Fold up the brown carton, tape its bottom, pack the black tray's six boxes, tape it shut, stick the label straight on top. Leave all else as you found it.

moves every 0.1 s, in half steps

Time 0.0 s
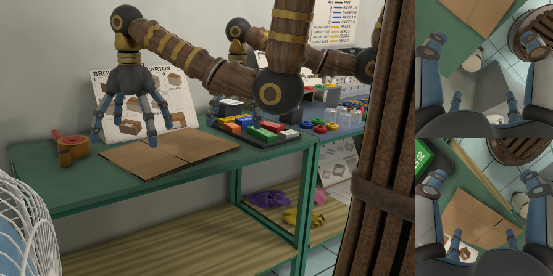C519 R523584549500600500419500441195t500390679i609500679m500609679r391500679e620536517 L449577486500600500581500559195t500610679i610500679m500390679r390500679e537538440

R502498499 L502498499
E490499
E465498
E433496
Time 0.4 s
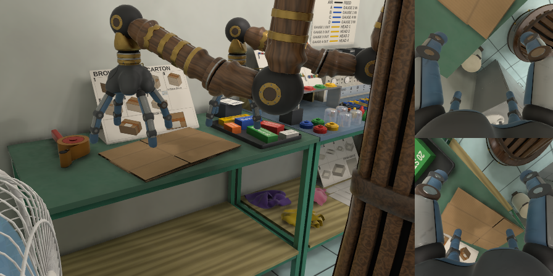C519 R523584549500600500419500441195t500390679i609500679m500609679r391500679e620536517 L449577486500600500581500559195t500610679i610500679m500390679r390500679e537538440

E408495
E401494
E415495
E446497
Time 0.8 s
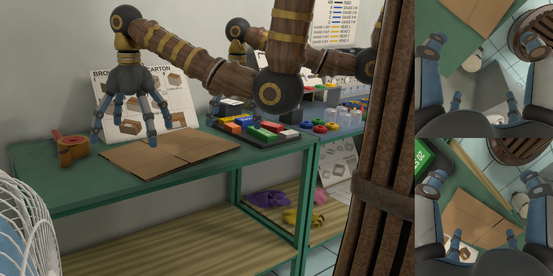C519 R523584549500600500419500441195t500390679i609500679m500609679r391500679e620536517 L449577486500600500581500559195t500610679i610500679m500390679r390500679e537538440

hold
hold
hold
hold
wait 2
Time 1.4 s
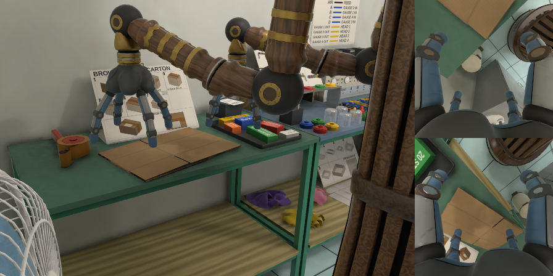C519 R523584549500600500419500441195t500390679i609500679m500609679r391500679e620536517 L449577486500600500581500559195t500610679i610500679m500390679r390500679e537538440

B500501500
B498507499
L503498500 B495518497
B491531494
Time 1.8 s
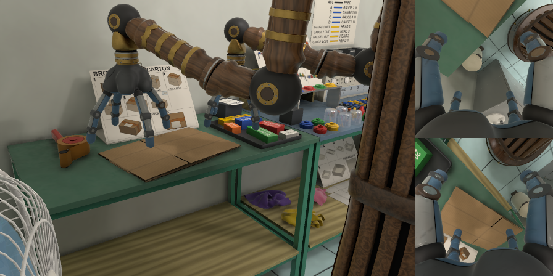C519 R521584546500600499419500441195t500390679i609500679m500609679r391500679e618536514 L447576484500600499581501559195t500610679i610500679m500390679r390500679e535538437

B488541493
B486547492
B486550492
B486549492
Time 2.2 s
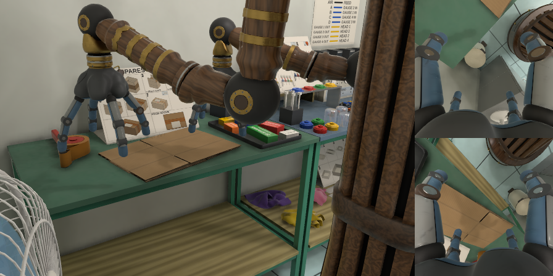C519 R511584531500600500418500443195t500390679i609500679m500609679r391500679e607536497 L435577470500600500582500557195t500610679i610500679m500390679r390500679e522538423

B487543492
R507500505 B490535493
B493524496
B497512498
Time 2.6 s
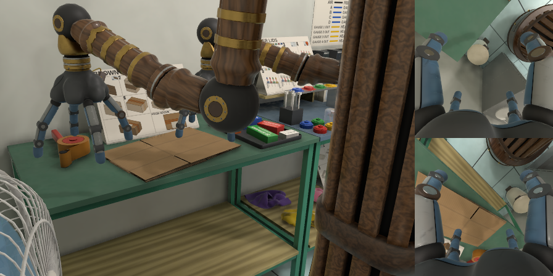C519 R501584520501600500417501445195t500390679i609500679m500609679r391500679e598536484 L424577460501600500583499555195t500610679i610500679m500390679r390500679e511538411

hold
hold
hold
hold
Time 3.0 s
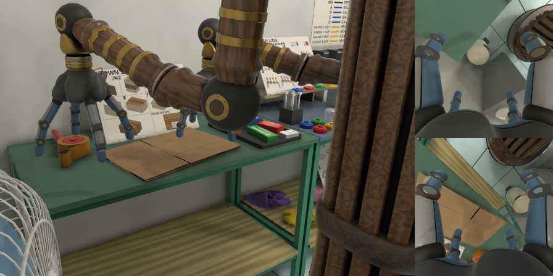C519 R502585521500600500416500445195t500390679i609500679m500609679r391500679e597536484 L425577462500600500583500555195t500610679i610500679m500390679r390500679e510538411

hold
hold
hold
hold
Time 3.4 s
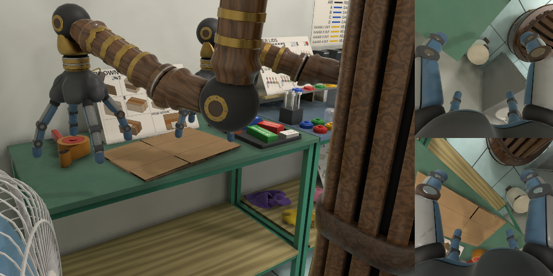C519 R501584520500600500417500445195t500390679i609500679m500609679r391500679e597536484 L424577461500600500583500555195t500610679i610500679m500390679r390500679e510538411

hold
hold
R501506498e496506502 L501506498e496506502
R501520498e496520502 L501520498e496522502
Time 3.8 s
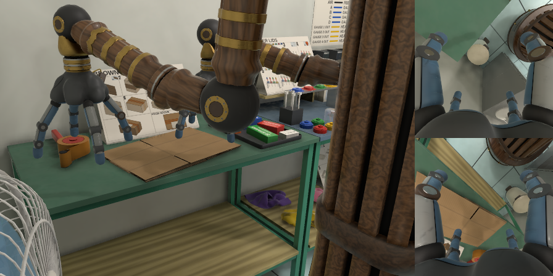C519 R502586520500600500417500445195t500390679i609500679m500609679r391500679e597536484 L424578461500600500583500555195t500610679i610500679m500390679r390500679e510538411

R503534499e499536502 L503534499e499536502
R503542499e499542502 L503542499e499542502
R503540499e497542501 L503540499e499542502
R503530499e497536501 L504530501e496536502
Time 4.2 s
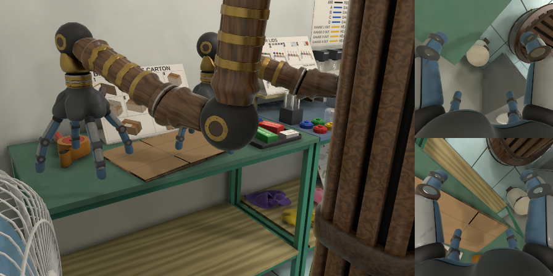C519 R502595520500600500417500445195t500390679i609500679m500609679r391500679e597545484 L424588461500600500583500555195t500610679i610500679m500390679r390500679e510547411

R503514499e498520503 L503512499e496520502
R503502499 L503500499
hold
hold
hold
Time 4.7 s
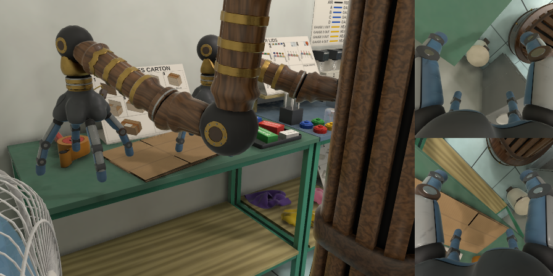C519 R502596520500600500416500445195t500390679i609500679m500609679r391500679e597547484 L424588461500600500583500555195t500610679i610500679m500390679r390500679e510550411

R502496508504506505500 L504500512500506500500
R502492523507512512500 L509502530500516500500
R502486540513522520500 L515504553500528500500
R499480557520530528500 L519506573501538498500
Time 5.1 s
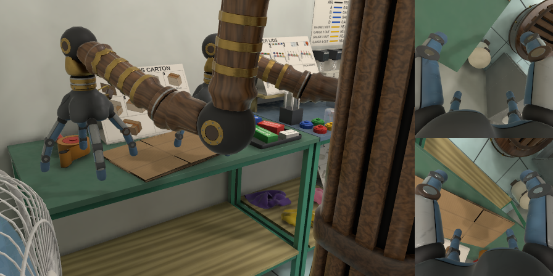C519 R501594525492599506412496453195t500390679i609500679m500609679r391500679e601548482 L426589468501600500590500544195t500610679i610500679m500390679r390500679e509549413

R498478568523538534500 L523508589501546498500
R496476574527542539500 L523510599501552498500
R496476574528542540500 L525510603501554498500
R496476574528544540500 L525510603501554498500
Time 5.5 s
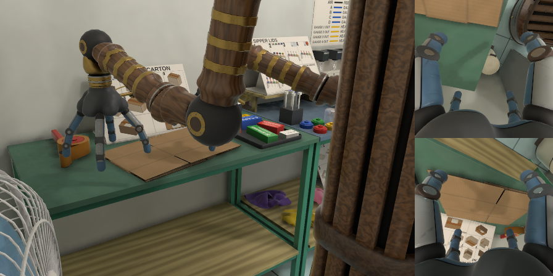C519 R499589542471591530405477479195t500390679i610500679m500609679r390500679e610550477 L431592489502600499600498507195t500610679i610500679m500390679r390500679e502548421

R498476568527542539500 L525510603504554498500
R500480555528538538500 L524510605504554498500
R505490518526532534500 L524508605504554498500
R512500474521524530500 L524508602504554498500
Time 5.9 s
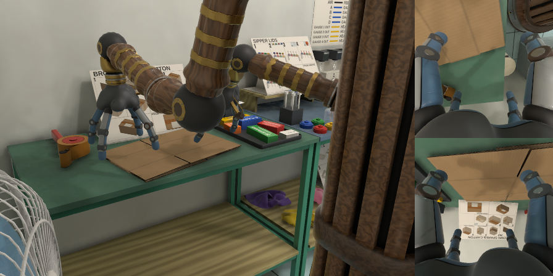C519 R498585554461574555411453500195t500390679i610500679m500609679r390500679e618550471 L436595513504600498593496465195t500610679i610500679m500390679r390500679e495545432

R517510430518516527500 L524508602503554499500
R523518400516510520500 L525508603503552499500
R526522385514506519500 L525510603504552498500
R528524382514506519500 L523510604504554498500
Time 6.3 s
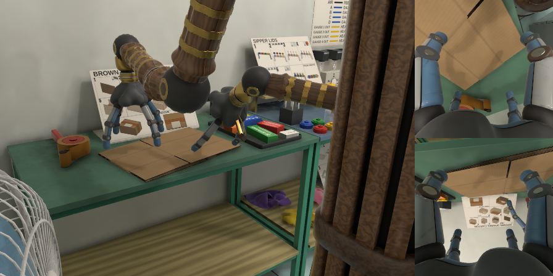C519 R502587539456562566420441502195t500390679i610500679m500609679r390500679e634548460 L440597533505600497574495433195t500610679i610500679m500390679r390500679e487538447

R528524382512504518500 L523508604504554498500
R527524383512504518500e549486477 L524508605504554498500
R524522391512504515500 L524510605504554498500
R520518405510504514500 L524510602504552498500
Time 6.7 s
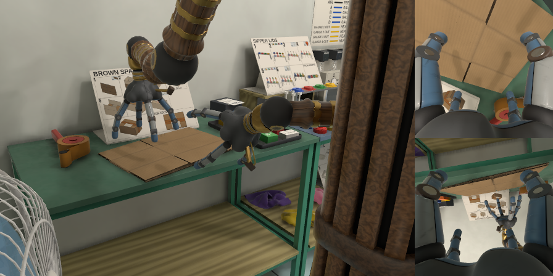C519 R508592511451548573429429499195t500390679i610500679m500609679r390500679e645545454 L446600560505600495535493406195t500610679i610500679m500390679r390500679e480525466

R515514433508504510500 L521506588504546498500
R510508459506502506500 L517504576504540498500
R504504479 L513502557504530501500
L511500538504518501500
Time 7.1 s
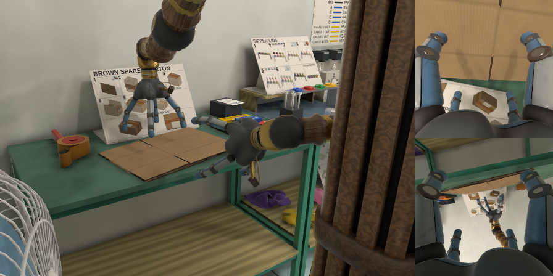C519 R510594501450542576433426497195t500390679i610500679m500609679r390500679e647544453 L450602577505600494504494400195t500610679i610500679m500390679r390500679e478508484

L505500518503510499500
hold
L501498498
hold
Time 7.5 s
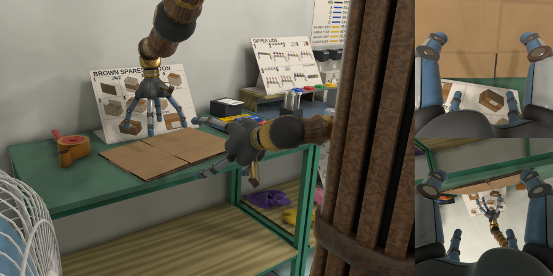C519 R510594500450542576433426497195t500390679i610500679m500609679r390500679e647544453 L450602580505600494499494400195t500610679i610500679m500390679r390500679e479505488

hold
hold
R502498497
L501496496
hold
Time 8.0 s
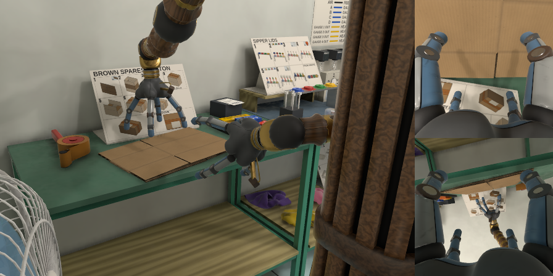C519 R510594500450542576433426497195t500390679i610500679m500609679r390500679e647544453 L450602580505600495499495400195t500610679i610500679m500390679r390500679e479505487

hold
hold
R502500497 L502496497
R504500493 L506498492 B503500500
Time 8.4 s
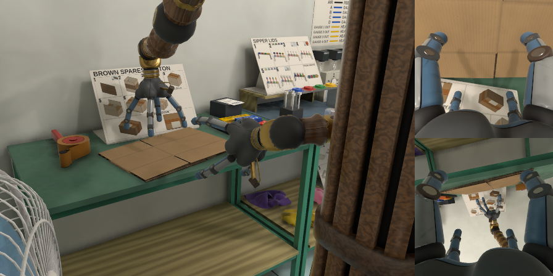C519 R510594500450542576433426497195t500390679i610500679m500609679r390500679e647544453 L450602579505600495499495400195t500610679i610500679m500390679r390500679e479506487

R509500487 L508498484 B506500499
R509500482 L509500479 B509500499
R510500481 L510500478 B511500499
R510498481 L509498479 B512500499
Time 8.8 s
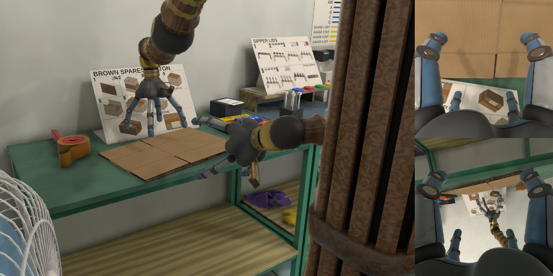C519 R510594500450542576433426497195t500390679i610500679m500609679r390500679e647544455 L451602579505600495499495400195t500610679i610500679m500390679r390500679e478512485

R509498482 L509498482 B510500499
R509498487 L507498486 B507500499
L505498492
hold
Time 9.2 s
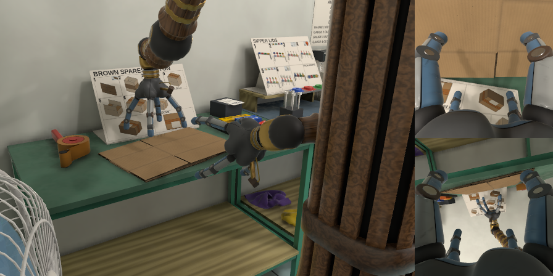C519 R510594500450542576433426498195t500390679i610500679m500609679r390500679e646543457 L450602580505600495499495400195t500610679i610500679m500390679r390500679e476516484

hold
R501500498
hold
hold
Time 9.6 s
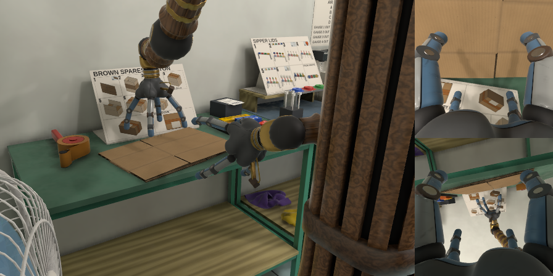C519 R510594500450542576433426498195t500390679i610500679m500609679r390500679e646543457 L450602580505600495499495400195t500610679i610500679m500390679r390500679e477515484

L501498498
hold
hold
R507512493497502505500 L502510497
